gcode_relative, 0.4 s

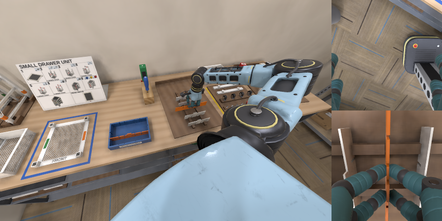R 342 -482 853, 0 0 -100, 90 -43 0, 0, tips 19 -5 131, 19 8 131, -19 7 131, -19 -6 130. L 377 425 1143, 0 0 -100, 0 -100 0, 112, tips 19 66 131, 19 -66 131, -19 -66 131, -19 66 131. Base. Head -41 53. Camera 108 -50 1402, 45 -40 -80, -66 -75 0

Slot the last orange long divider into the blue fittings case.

T1 G91 G1 X34.1 Y93.5 Z20.5 A0.2 B-0.1 C-0.6 S0.1
T1 M100 (middle) 0.0 -1.0 0.3
T1 M100 (ring) 0.0 1.0 -0.6
T2 G91 G1 X0.0 Y0.5 Z-0.2
